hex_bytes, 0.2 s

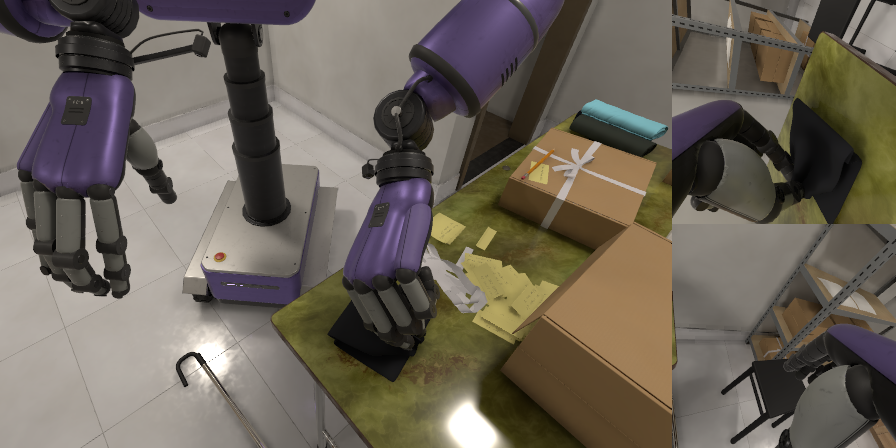R -310 441 417, 0 100 0, -9 0 -100, 168, tips 26 -18 216, 37 182 218, 7 183 219, -22 184 213, -49 181 180. L 137 550 307, 47 76 -44, 68 0 73, 0, tips 36 -73 216, 38 -101 218, 10 -76 130, -17 -71 117, -37 -68 105. Camera 1355, 1 71 71, 100 -1 0

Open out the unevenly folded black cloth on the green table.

8008008008008008000008008008008008008008008008008008008008008008007F67FB7877FC7E8807FFD800800800800800800800800800800800800800800800
